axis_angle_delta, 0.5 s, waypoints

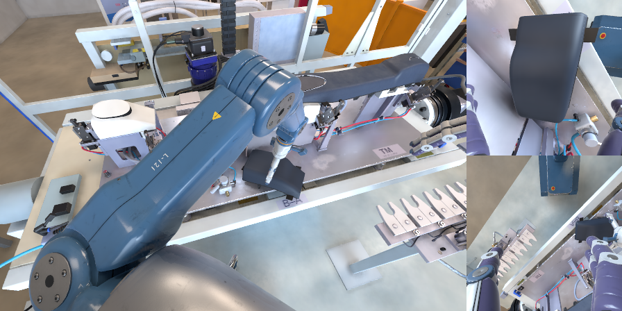R 547 -225 455, 0 0 -100, 0 100 0, 126, tips 0 -75 146, 12 74 147, -12 74 147. L 630 125 123, 10 9 -99, -99 -8 -10, 126, tips 0 102 126, 12 -102 129, -12 -102 129. Camera 147 38 749, 54 31 -78, 49 -87 -1

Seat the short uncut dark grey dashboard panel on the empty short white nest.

right position: 0.0 0.0 0.0; rotation: -0.11 -0.99 0.02 0.1
left position: -0.1 0.3 -3.5; rotation: 0.77 -0.61 0.17 6.9; thumb: 0.0 -0.5 0.5; index: 0.0 0.4 0.2; middle: 0.0 0.6 0.4
